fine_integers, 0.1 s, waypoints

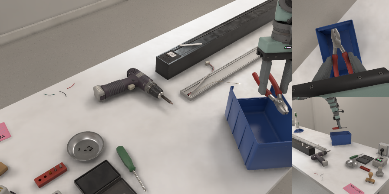R 558 476 200, 21 3 -98, 14 -99 0, 49. Base. Camera 1203 145 747, -74 -2 -68, -4 100 1
55773,47600,19998,-31035,-2145,-3313,4924,0,0,0

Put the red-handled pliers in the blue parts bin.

55837,47589,16541,-30975,-2263,-3255,3922,2,-7,-2
